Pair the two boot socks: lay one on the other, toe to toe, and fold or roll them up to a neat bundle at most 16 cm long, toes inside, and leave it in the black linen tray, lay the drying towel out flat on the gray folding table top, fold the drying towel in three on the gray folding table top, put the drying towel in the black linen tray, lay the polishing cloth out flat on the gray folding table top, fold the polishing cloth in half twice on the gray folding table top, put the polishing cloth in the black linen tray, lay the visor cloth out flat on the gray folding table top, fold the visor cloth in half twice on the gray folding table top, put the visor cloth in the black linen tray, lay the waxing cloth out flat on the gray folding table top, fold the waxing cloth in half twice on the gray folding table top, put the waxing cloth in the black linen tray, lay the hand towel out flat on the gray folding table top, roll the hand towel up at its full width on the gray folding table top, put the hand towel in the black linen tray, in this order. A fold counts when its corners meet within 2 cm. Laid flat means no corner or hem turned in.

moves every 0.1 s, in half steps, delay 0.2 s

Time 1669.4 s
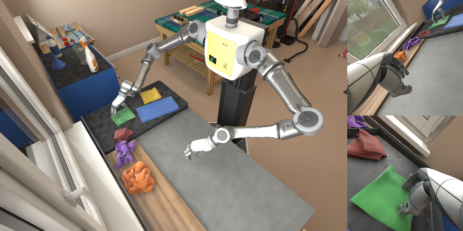C547 R384763512498600502420500441049t513517634i525583635m506583635r488584632e450686599 L510735399481598498598519503030t515472634i525426635m507426635r489426631e626663385

R486502488
R483504486
R480504483m500502501
R477502481t500502500
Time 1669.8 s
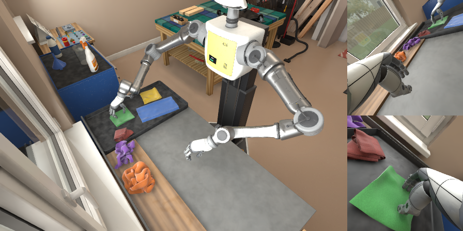C547 R381763510498600502420500441049t513517634i525583635m507583635r488584632e449687596 L510735399481598498598519503030t515472634i525426635m507426635r489426631e626663385

R474502477i500502500m500503501
R471504475
R470504474
R470502474m500503501
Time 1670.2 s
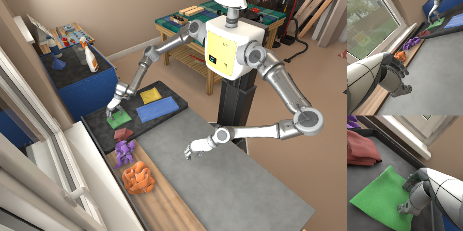C547 R376763505499600502420500441048t513518634i525583635m507583635r488584632e447686589 L510735399481598498598519503030t515472634i525426635m507426635r489426631e626663385

R470502474
R470502474m500504501
R470502474
R471502475
